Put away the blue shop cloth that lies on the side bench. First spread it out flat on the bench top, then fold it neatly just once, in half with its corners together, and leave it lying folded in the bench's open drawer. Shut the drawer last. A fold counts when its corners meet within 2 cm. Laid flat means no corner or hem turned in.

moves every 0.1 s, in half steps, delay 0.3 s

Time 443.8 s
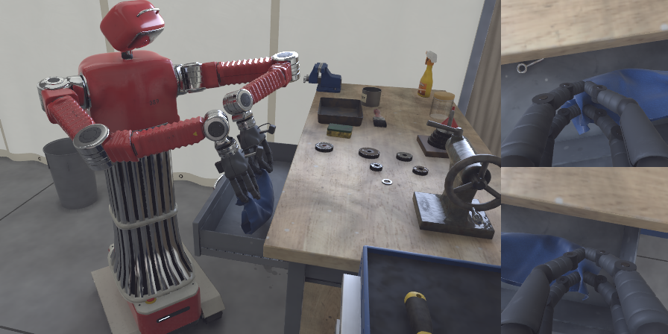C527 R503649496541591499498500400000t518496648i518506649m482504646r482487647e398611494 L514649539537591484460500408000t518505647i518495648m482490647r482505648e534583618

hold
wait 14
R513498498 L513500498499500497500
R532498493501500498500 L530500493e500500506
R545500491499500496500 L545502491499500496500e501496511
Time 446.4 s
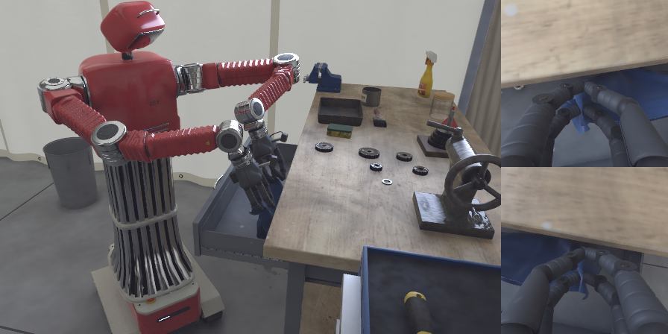C527 R514657494543590500498500400000t518496647i518506649m482504646r482487647e407612502 L524657537539590483460500408000t518505647i518495648m482490647r482505648e534586620

R460528512500500519500 L458530512507500517500
R458530514500500519500 L458528512507500517500
R456528511500500519500 L457528509507500517500
R459524510501500517500 L460524508505500516500
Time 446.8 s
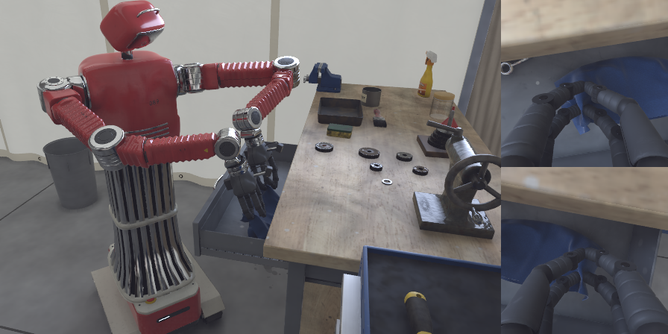C527 R507664495534594499498500400000t518496648i518506649m482504646r482487647e405614501 L517665538531594487460500408000t518505647i518495648m482490647r482505648e534588617

R463522511501500517500 L461522511506500514500
R467518512501500515500 L465518510506500513500
R470514509500500513500 L470516509505500512500
R482508505499500508500 L484508505502500507500
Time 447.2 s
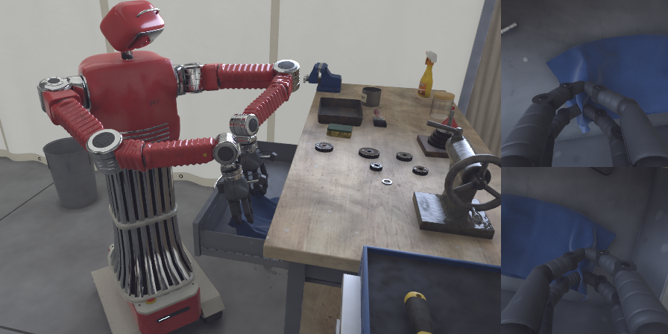C527 R497671498521598499498500400000t518496648i518506649m482504646r482487647e403617499 L508671540519598492460500408000t518505647i518495648m482490647r482505648e534591615

hold
L497498501
hold
hold
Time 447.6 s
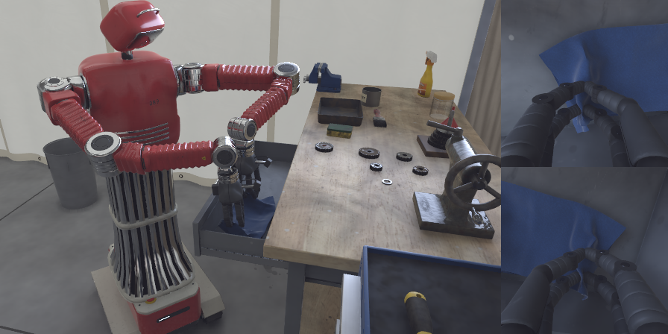C527 R491675499512599500498500400000t518496648i518506649m482504646r482487647e402619499 L502675542512599495460500408000t518505647i518495648m482490647r482505648e534593613

hold
hold
hold
hold
hold
L499496502
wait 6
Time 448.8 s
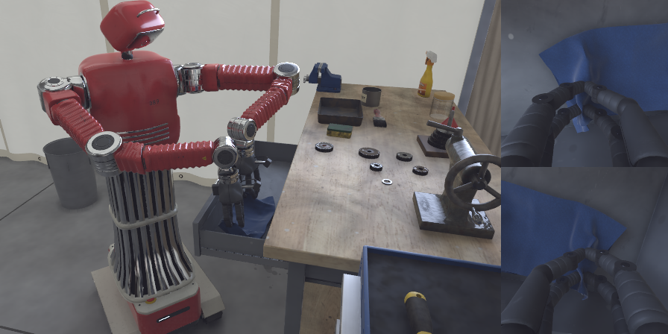C527 R492675499512599500498500400000t518496648i518506649m482504646r482487647e402618499 L502675542512599495460500408000t518505647i518495648m482490647r482505648e534593613

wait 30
R496498492 L498492493
R494502486 L496488486
R496510492 L496488492502500501500
R502516507 L501492504
R507520517 L504496514
R507520519 L503498518
R505518516 L503500516
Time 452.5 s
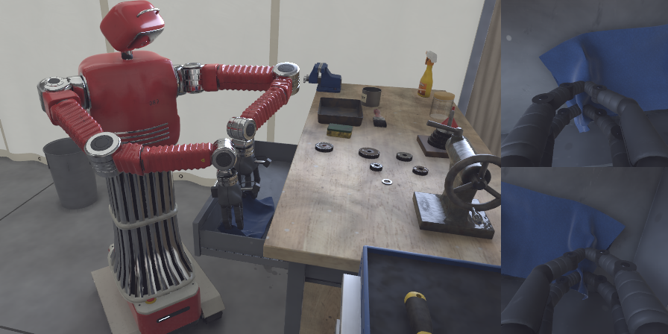C527 R491676497512599500498500400000t518496647i518506649m482504646r482487647e402619499 L502674540512599496460500408000t518505647i518495648m482490647r482505648e534592611

R506516514 L502504513
R503510509 L502512507e500498500
Re501498498 L500520500
R498498499 L499524496
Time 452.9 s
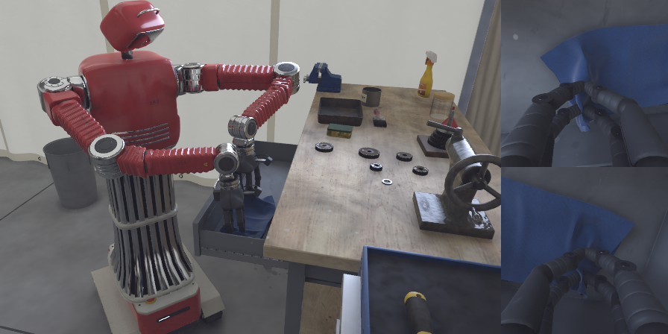C527 R492681501512599500498500400000t518496648i518506649m482504646r482487647e403621501 L502674543511599496460501408000t518505647i518495648m482490647r482505648e534593614

R500498500 L499526496
L499524496
L499520496
R498498499 L499512497
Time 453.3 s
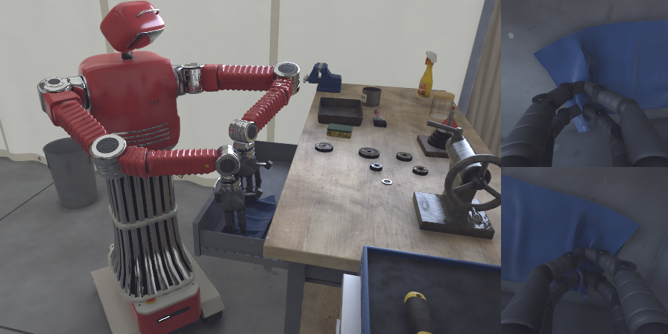C527 R493683501512599500498500400000t518496648i518506649m482504646r482487647e404621502 L503678543511599496460501408000t518505647i518495648m482490647r482505648e534593614

hold
L499498502
R499498502
hold
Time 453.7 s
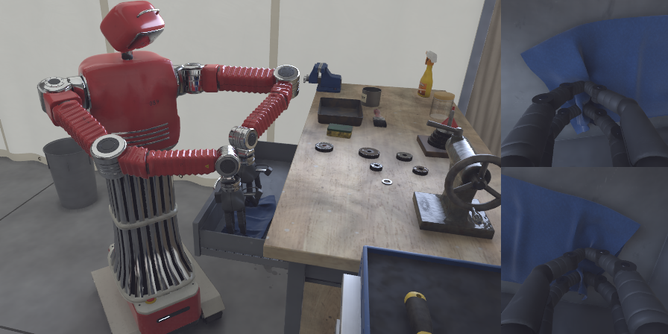C527 R493683501512599500498500400000t518496648i518506649m482504646r482487647e404622502 L503683542511599496460501408000t518505647i518495648m482490647r482505648e534596612

hold
hold
R499498502
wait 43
R498500499 L499500502
R498502499501502498500 L501502503497500501500
hold
R500498500500500500500
hold
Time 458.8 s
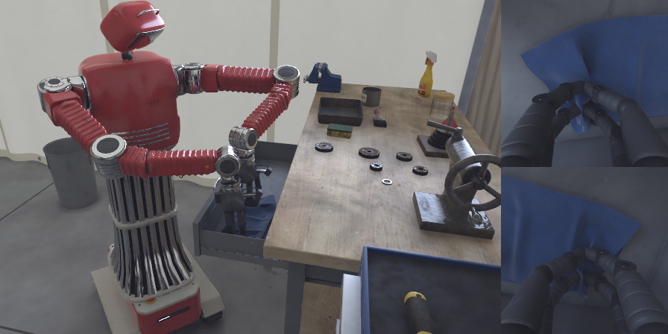C527 R493683501512599500498500400000t518496648i518506649m482504646r482487647e404622502 L503683542511599496460501408000t518505647i518495648m482490647r482505648e534596612

hold
hold
hold
hold
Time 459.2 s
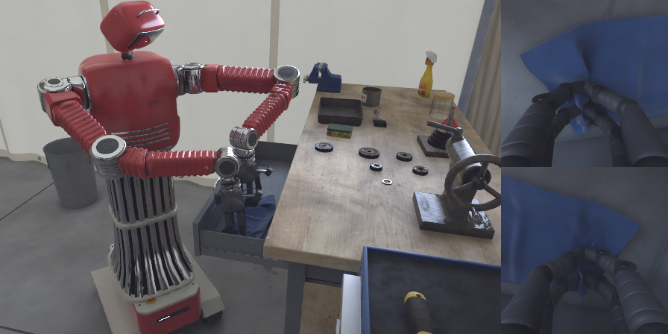C527 R493684501512599500497500400000t518496648i518506649m482504646r482487647e403622502 L503683542511599495460499408000t518505647i518495648m482490647r482505648e534596613

Rt500517491i500473485m500480488r500523489 Lt500483491i500526485m500526487r500473485
R499498497t500507495i500485491m500491494r500514493 L501500504t500494496i500513492m500514493r500487492
R499500496t500489499i500506497m500510499r500497498 L502500507t500515499i500489498m500492498r500511498
R498500493t500483499i500520498m500521500r500487500 L503500509t500527499i500473499m500478499r500526498
R499498496t500481500i500521500m500523501r500484501 L501498509t500526500i500473500m500475500r500529499
R497496495t500487500r500488501 L501496509t500521500r500520501
R497498495m500512501r500493500 L501498509t500508500i500491500m500489500r500508500
R498500493r500496500 L501498509t500501500i500497500
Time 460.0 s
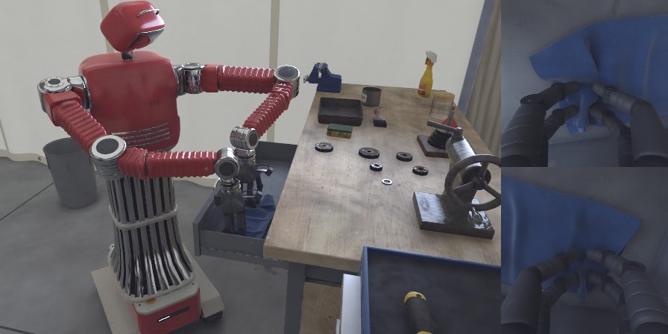C527 R493684500512599500497500400017t518483646i518516646m482516646r482482646e403622502 L503684544511599495460499408027t518524646i518480646m482479646r482520646e534596614

R500500494r500497500 L501498509t500499500i500502500m500501500r500498500
R500500494 L502498507t500494499i500511498m500511499r500490498
R498500493 L502500507t500489498i500518496m500519497r500482496
R498500493r500498501 L502500507t500487497i500519495m500520495r500481495
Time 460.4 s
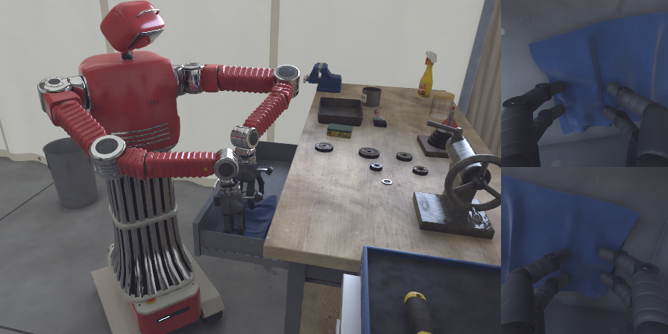C527 R492684499512599500497500400037t518474646i518526647m482528646r482473646e403622501 L504684545511599495460499408052t518536646i518467646m482464646r482533646e535596615

R498500493m500503501r500499501 L502500507t500491499i500510498m500511498r500490498
R497500495 L502500507i500503501m500503501r500497501
R497500495m500502501 L501502509t500499501i500498502m500499502r500502502
R497500495 L501502509t500500501i500498502m500498502r500502502
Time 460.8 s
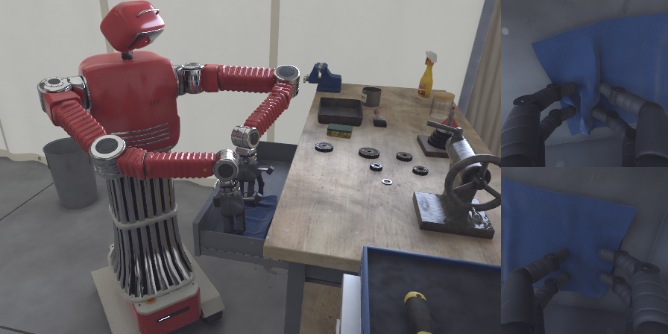C527 R492684497512599500497500400037t518474646i518526647m482528646r482472646e403622501 L504684546511599495460499408022t518524644i518486642m482483643r482515642e535596617

Rr500500501 L502500507i500498502r500502502
Rm500502501r500501500 L501502509t500501501m500497501
L501502509i500499501m500497501r500501501
Rr500502500 Lr500501501
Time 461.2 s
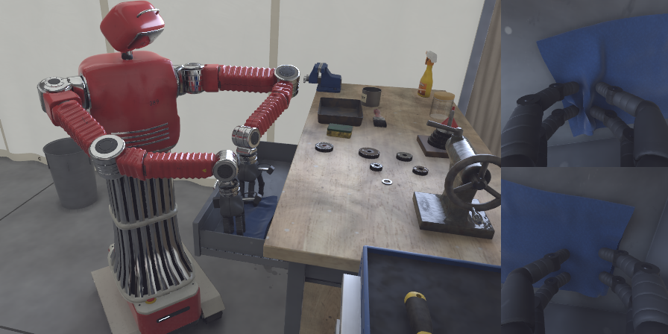C527 R492684496512599500497500400037t518474646i518526647m482527646r482472647e403622501 L505684548511599494460499408021t518522645i518485644m482484644r482516644e535597618

Rm500502501 Li500499500m500498501r500501501
L501504504
Rm500501501 Li500499500m500498501
R500498500r500502499 L501500504
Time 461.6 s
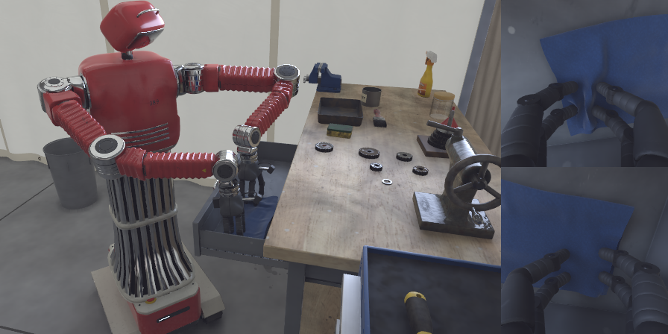C527 R492684496512599500497500400037t518474646i518526647m482527647r482472647e403622501 L505684548510599494460499408023t518523646i518483646m482482645r482518645e535597620

R500486500r500502499 L501488503503500499500t500501500
R502472501 L501472503503500497500i500499501m500498501r500500501
R502458501m500501500 L501458503
R500452500m500499499r500499500 L501452504
R499454497 L500452506t500503501i500492500m500494501r500507500
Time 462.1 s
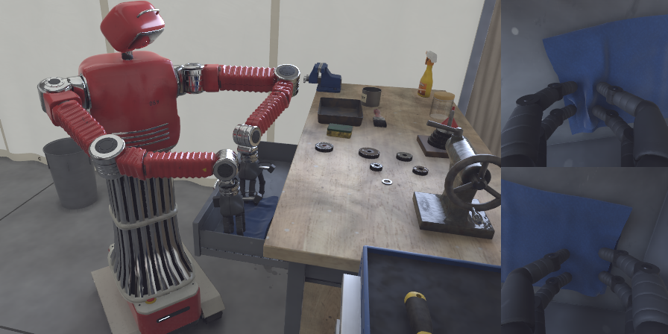C527 R492682496512599500497500400037t518474646i518526647m482528647r482474646e403621501 L505683549511599495460500408024t518523646i518483646m482481646r482519646e535596620

R499460497 L500458506t500506501i500489500m500490500r500510500
R500474500 L499474504t500509500i500487500m500488500r500513500
Li500491500
Lr500505500
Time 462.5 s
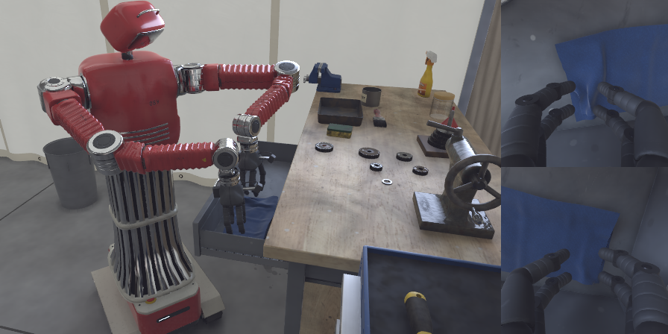C527 R492674495512599500497500400037t518474646i518526647m482527647r482473646e403618500 L506674550512599496460501408031t518525646i518478647m482477647r482522647e535593622

Lt500501500
R497498503t500502500i500497499m500498500r500501500 Lt500498500i500503500m500502500r500497500
R495502503500502500500t500505500i500494499m500495500r500504500 L497502501500498500500t500495500i500507500m500506500r500494500
R493506502499504502500i500495500 L494506498500496500500t500492500i500510500m500509500r500491500
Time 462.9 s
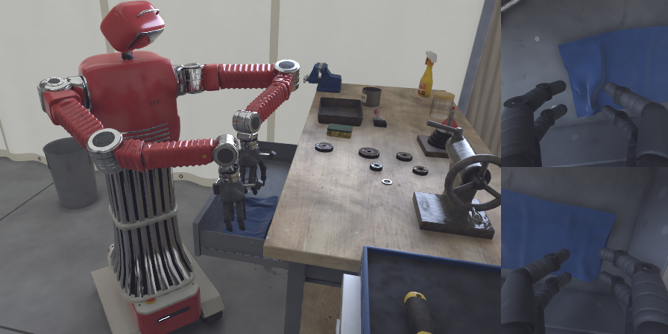C527 R493672495512599500497500400037t518474646i518526647m482527646r482473646e403616499 L506672550512599496460501408049t518533646i518468647m482468646r482533647e535592623

R491506501499506502500t500505500i500496500m500495500r500504500 L492508498501494498500t500490500i500505500m500511500r500490500
R491506501500506500500i500497500m500496500r500504500 L494506500499494497500t500496500i500505500m500505500r500495500
R492506499500506500500t500501500i500499500m500499500r500501500 L494506500498494499500t500496500i500505500m500504500r500496500
R492506499500508500500t500504498i500493498m500493498r500507498 L492506499500494500500i500505499m500504499r500496499e501498492
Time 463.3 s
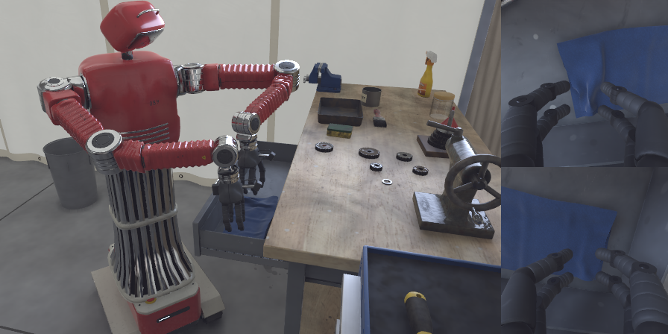C527 R492673496512599499496500400027t518478646i518522646m482522646r482477646e403617499 L505673549512599496462501407036t518527646i518475647m482474646r482526647e535593622

R493506502499508502500t500501500i500499500m500499500r500501500 L492506498500494500500t500500501i500501500m500501500r500499500e499496485
R491506501499506502500t500502499i500497499m500497499r500503499 L494504498t500498500i500501500m500501500r500499500
R492506504500506500500t500505499i500492498m500492498r500508498 L494506498498496499500t500495499i500508498m500507498r500493498
R491506501500506500500t500499501i500502501m500502501r500500501 L494506500498494499500t500499500i500501500m500500501r500500501
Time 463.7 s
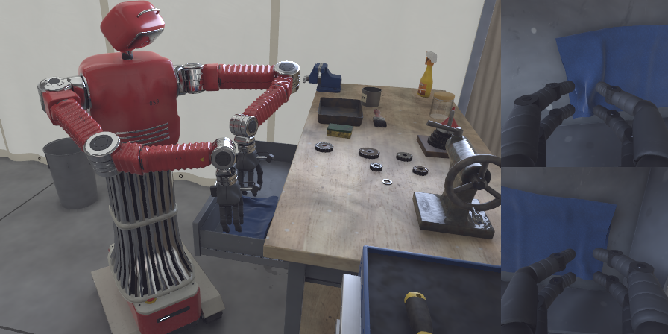C527 R490675495512599499490500400019t518482645i518517646m482518646r482481645e401618498 L504675549513599497466501406025t518521646i518480646m482480646r482520646e535593620

R491506501502506501500 L492506498500494500500m500499501r500501501
R492506499500506500500 L492506498500496500500t500501501i500496501r500503501
R493506502500506500500r500498501 L494508498500496500500
R493508502499504502500e498500499 L494508500500496500500m500499500
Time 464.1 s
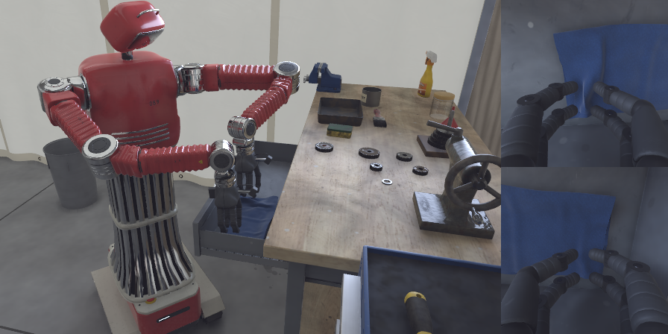C527 R489677496511599498486500401016t518484646i518515645m482515646r482484645e400620498 L502677549513599496470500405020t518519646i518483646m482482646r482518646e535593618

R495508503499504502500e498498499 L496508501500496500500
R496508501500504500500 L496508501499496497500
R496508501 L497508501
R497508501 L498508499
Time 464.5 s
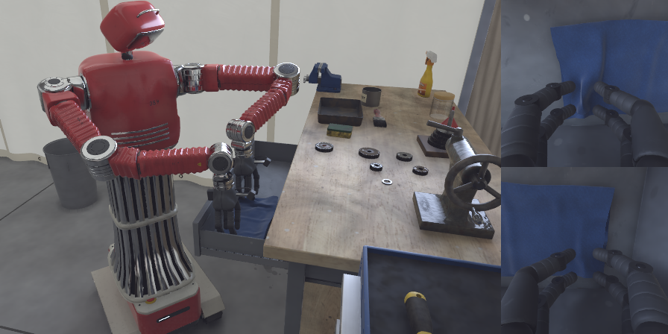C527 R487679496510599498482500402021t518481647i518519647m482519647r482481647e399621497 L501679548513599497473500404023t518520647i518480646m482480647r482520647e535594616

R499508502 L500508500
R499510502 L499508502
R499510502 L499508502
R499508502 L499508502
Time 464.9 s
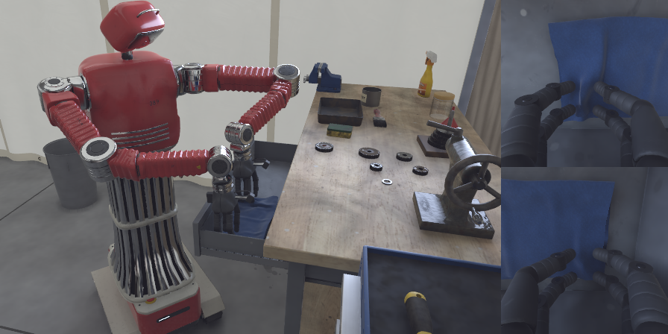C527 R487681496510599498481500402021t518481647i518519647m482519647r482481647e399622497 L501681548514599497474500403023t518520647i518480646m482480647r482520647e534595615

R500504500 L497506501
hold
hold
hold
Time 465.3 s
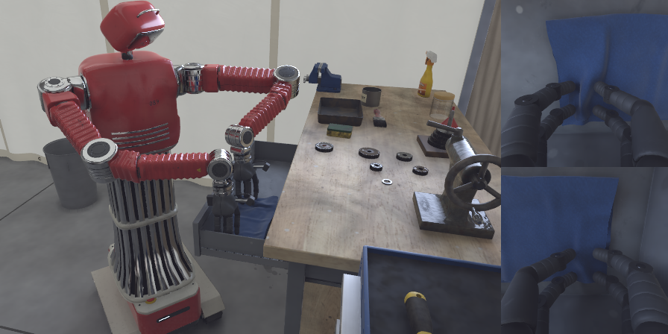C527 R487684496510599498481500402021t518481647i518519647m482519647r482481647e399623498 L501683548514599497474500403023t518520647i518480646m482480647r482520647e534596615

hold
Rt500499500r500499500
Rt500496500i500504500m500504500r500495500 L499498502t500504500i500496500m500495500r500505500
R499498497t500493500i500507500m500508500r500491500 L501498504t500507500i500493500m500491500r500509500
R497500497i500506500m500509500r500491500 L502500507t500509500i500491500m500486500r500513500
R497500495t500497500m500508500r500492500 L501498509m500487500r500512499
Rm500506500 L499498508m500489500r500510499
R499498497m500504500 L502500507r500506500
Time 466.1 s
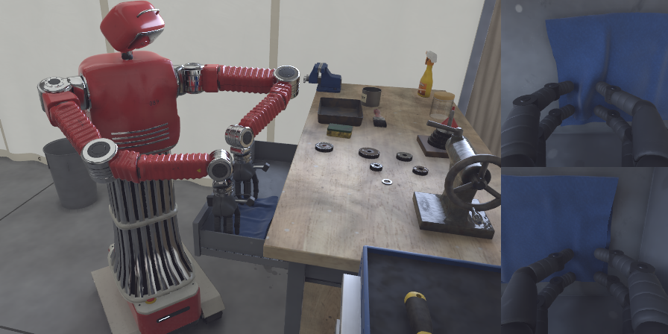C527 R487684495510599498481500402029t518477647i518522647m482522646r482478647e399623498 L501684548514599497474500403030t518523647i518477646m482478646r482523646e534597615

R499498497m500499500 L502500507m500495501r500498501
Rm500497500r500499500 L502498507m500497501r500495501
R500500500 L500500506r500495501
Rt500502500i500497500r500501500 Lm500499501r500495500
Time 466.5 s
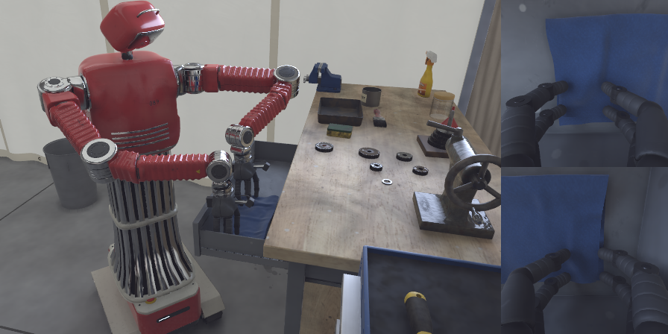C527 R486684494510599498481500402035t518475647i518525647m482529646r482472646e398623498 L501684549514599497474500403043t518529647i518471647m482467646r482535646e535597616

R499500502t500506499i500492498m500494499r500508499 Lm500500501r500495500
Rt500509498i500488497m500490498r500512498 L499500502
Rt500506498i500492497m500493498r500510498 Lm500501501r500495499
Rt500503500i500497500m500497500r500507500 L499500502m500501501
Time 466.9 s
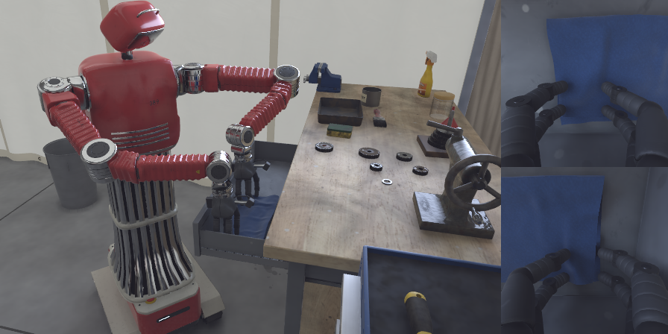C527 R486684494510599498481500402034t518475647i518525647m482526646r482470646e398623498 L501684550514599496474500403043t518529647i518470647m482466646r482533647e535597617

Ri500501501m500501501r500504500 Lm500501501r500496499
Rt500499501m500502501r500502500 Lm500500501r500499500
Ri500501501r500502500 Lr500502500
hold
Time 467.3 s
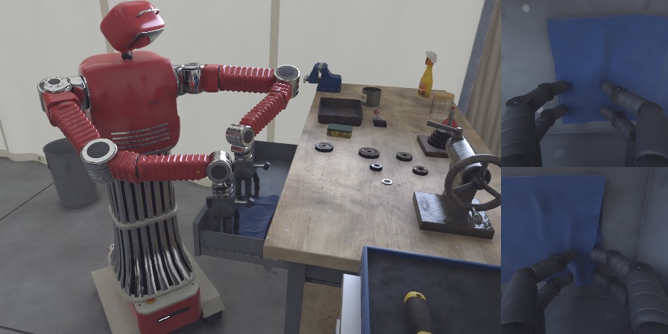C527 R486684494510599499481501402016t518483645i518515644m482519645r482476645e398623498 L502683550514599497474500403043t518529647i518470647m482469647r482529646e535597617

Ri500501501m500501501
R500490500r500501501 L500492500m500499501
R503476499i500501500 L502480501499500502500
R507464498498500499500m500501500r500501500 L506468500
R513458500t500495501i500505501 L508460501m500501499
R517460499t500492501i500508501m500504500r500498500 L510460501
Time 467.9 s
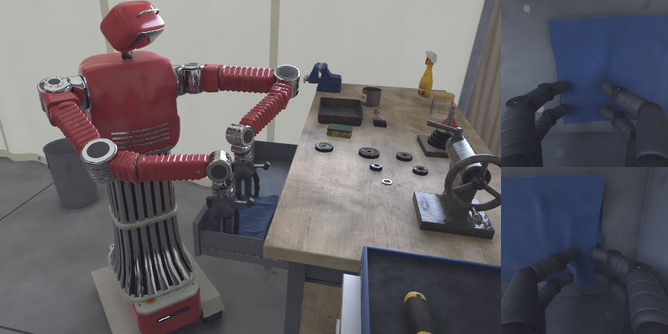C527 R486684494510599498481500402019t518482646i518517646m482521646r482476646e398623498 L502683550514599497474501403043t518529647i518470647m482470647r482530646e535597617

R520464496 L512464502
R515474499t500497500i500504500 L510474501
R506488500
hold
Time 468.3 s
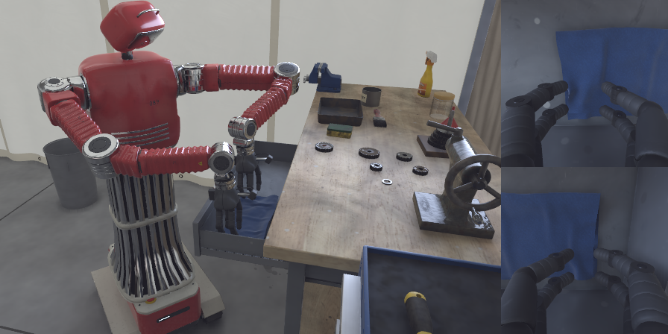C527 R489676493510599498481500402028t518478647i518522647m482523646r482477646e401619498 L503676550513599497474500403043t518529647i518470647m482470647r482530646e535594620

hold
R497484501 L497488501498506499500t500498500i500501500m500501500
R497470503 L496474501497512497500t500495500i500504500m500504500r500497501
R495450503 L495454496496522494500t500492500i500508500m500508500r500493501
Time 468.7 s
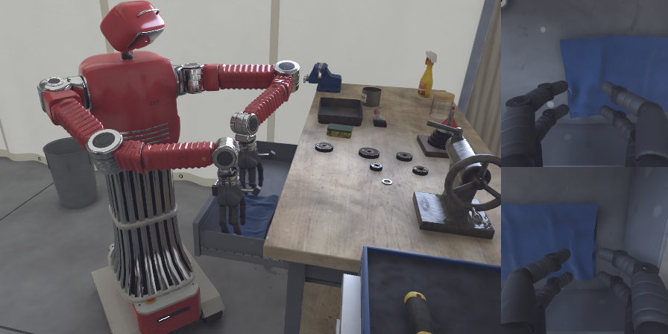C527 R491674493510599498481500402035t518475647i518525647m482525646r482475647e403617500 L505673550513599497474500403043t518529647i518470647m482470647r482530646e535593622

R492438504 L494440494496528492500t500490499i500510500m500510500r500490500e499470508
R491424501 L494430494494532492500t500489500i500511500m500511500r500489500
R489418503e494458486 L492426493495534490500t500494500i500507500m500507500r500489500
R488418505 L491426495495534490500t500495500i500505500m500505500r500495500
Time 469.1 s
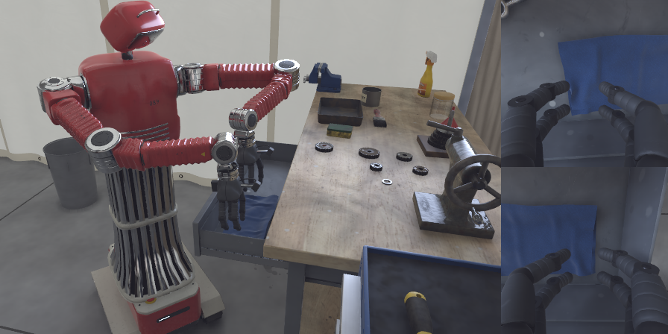C527 R491668493510599498481500402035t518475647i518525647m482525646r482475647e403615498 L504669550515599493466499406034t518524647i518474647m482474647r482527647e535591623

R491420503 L492428493494534492500t500498499i500502499r500498499
R488422498 L491428489494536492500t500494498i500507497m500508497r500494497
R484428491500502500500 L487436483495532490500t500499500i500501500m500501500r500498500
R472432470497508495500 L477446467493520489500t500499500i500502500m500503499r500498500
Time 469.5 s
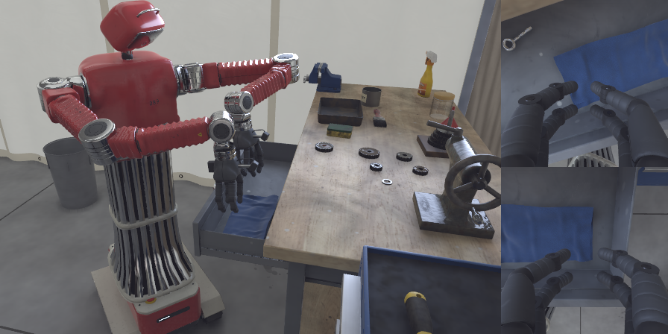C527 R489653494510599497481500402035t518475647i518525647m482525646r482475647e402607496 L503654548519597486444499417014t518515647i518484647m482484647r482515647e534585626

R460440449497514491500 L467458452491506489500t500496499i500507498m500507498r500493498e492466441
R449450431496518486500 L459468438491496489500t500502501i500500501m500500501r500500501e487462416
R444460421495520484500 L453478432490490491500r500502501e479466401
R442468418494520486500e426498457 L451486432490488491500m500496502e474474397
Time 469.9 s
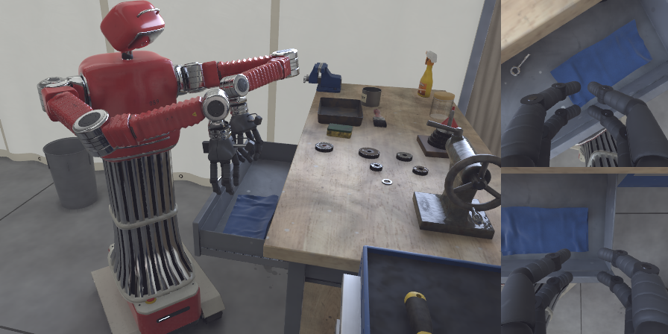C527 R485637491512599497478499402035t518475647i518525647m482525646r482475647e399600493 L500641544521595477428500431008t518511646i518487646m482487646r482513646e534581625

R440466418494520486500e424496461 L451488432489488490500t500501500e466476397
R435464422495520484500e421498464 L444492438489488488500
R426470430495522484500 L439502449487488487500
R418472442495526490500 L428516464484492484500
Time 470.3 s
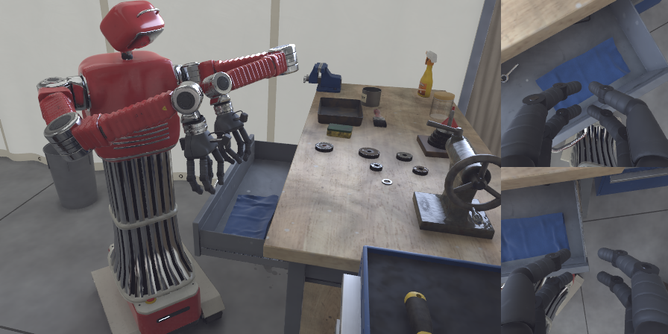C527 R474629474521597491465499406035t518475647i518525647m482525646r482475647e385599483 L491636530530591472431501427009t518513647i518488646m482488647r482512646e530573605

R411478457497528497500 L420528482483496480500
R402480472498530499500 L413540503480500477500
R399486482500528500500e418502486 L417552515482500477500
R410490492502524501500 L433562518485500482500e424522410
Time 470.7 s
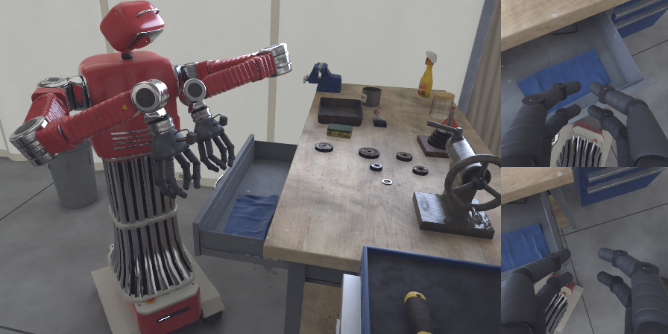C527 R460623459529594483450500414035t518475647i518525647m482525646r482475647e367600476 L479637518541585467437500422009t518513647i518487647m482488647r482513646e521570584

R425492497502520501500 L453570514489500488500e425512427
R443496501500514500500 L476578509e450526448
R453496502499510502500 L492584504
R461496502501508503500e464488501 L502584501
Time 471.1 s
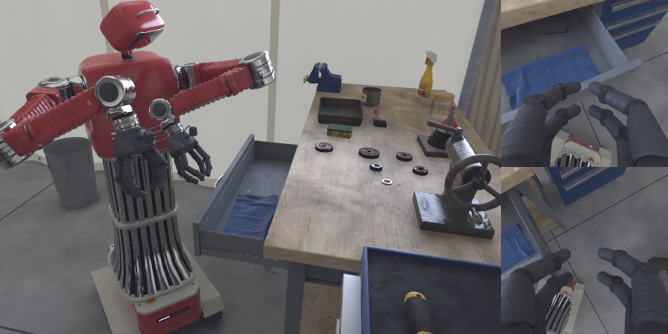C527 R439620454526594477433500426035t518475647i518525647m482525646r482475647e350600473 L462648519553573458438500422009t518513647i518487647m482488647r482513646e505574562

R465496504502506501500e460478502 L504580501
R470496503500506500500e466484502 L501564503
R478498503500504500500 L499546502
R491498501 L500522500
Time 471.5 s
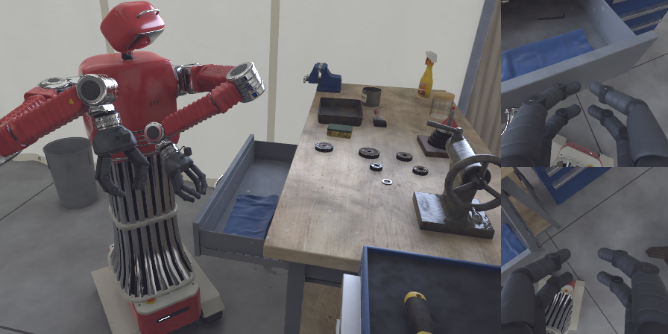C527 R429620454523594475427500432035t518475647i518525647m482525646r482475647e341601473 L460666520555571456438500422009t518513647i518487647m482488647r482513646e497582554

R496498501
hold
hold
L511498499499500497500
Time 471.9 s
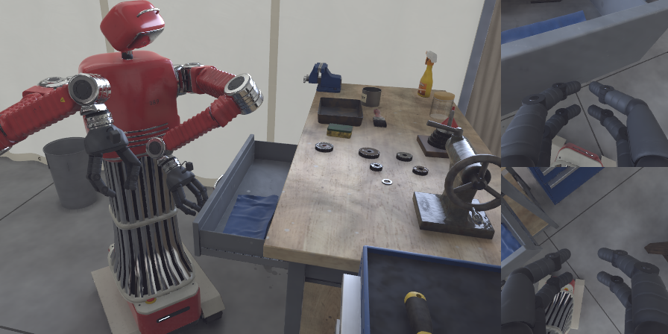C527 R424620454523594474425500434035t518475647i518525647m482525646r482475647e336599473 L460676520555571456438500422009t518513647i518487647m482488647r482513646e496590552

L522500497497500497500
R499496502 L527500496497500497500
L531500495497500495500
L538500491496498492500
